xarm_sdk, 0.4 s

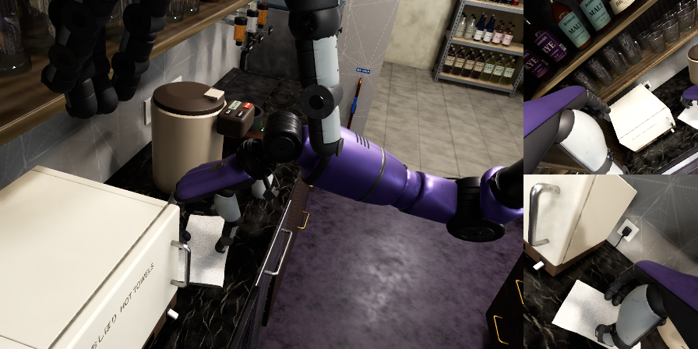R 716 -444 954, -1 1 -100, 99 12 -1, 64, tips 26 37 218, 41 127 219, 11 127 220, -17 71 116, -37 69 105. L 561 -38 1508, 0 0 -100, -100 0 0, 168, tips 26 18 216, 37 -182 218, 7 -183 219, -22 -184 213, -49 -181 180. Camera 442 299 1671, 17 -82 -54, -95 -28 12
right.set_servo_cartesian([716.0, -443.9, 954.3, -179.5, -0.9, 97.0])
right.set_gripper_position(326)
right.move_thumb(26.1, 36.7, 217.7)
right.move_index(41.5, 127.2, 218.6)
right.move_middle(11.1, 127.4, 219.6)
right.move_ring(-17.4, 70.7, 115.7)
right.move_little(-37.3, 68.7, 104.7)
left.set_servo_cartesian([560.8, -38.2, 1507.6, -180.0, 0.1, -90.0])
left.set_gripper_position(850)
left.move_thumb(26.2, 18.5, 216.2)
left.move_index(36.9, -182.3, 218.3)
left.move_middle(7.0, -182.9, 219.3)
left.move_ring(-21.9, -184.0, 212.7)
left.move_little(-49.1, -180.8, 180.0)

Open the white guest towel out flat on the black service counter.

right.set_servo_cartesian([727.2, -444.8, 954.5, -179.3, 0.1, 90.2])
right.set_gripper_position(327)
right.move_thumb(26.5, 36.1, 217.3)
right.move_index(41.5, 127.3, 219.6)
right.move_middle(11.0, 128.0, 219.3)
right.move_ring(-17.6, 71.1, 115.0)
right.move_little(-37.1, 68.7, 103.8)
left.set_servo_cartesian([560.6, -37.9, 1507.5, -180.0, 0.0, -90.0])
